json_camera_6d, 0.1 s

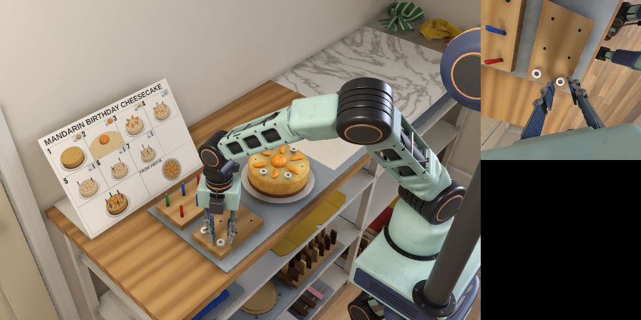R -50 191 1228, -1 76 65, 99 9 -10, 33. Base. Camera 1016, 1 -76 -65
{"arm": {"position": [-0.050, 0.191, 1.228], "rotation": [0.133, -0.640, 0.757, 0.991, 0.091, -0.097], "gripper": 0.033}, "base": [0.000, 0.000, 0.000]}

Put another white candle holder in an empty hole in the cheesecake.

{"arm": {"position": [-0.050, 0.202, 1.237], "rotation": [0.132, -0.639, 0.758, 0.991, 0.094, -0.094], "gripper": 0.033}, "base": [0.000, 0.000, 0.000]}
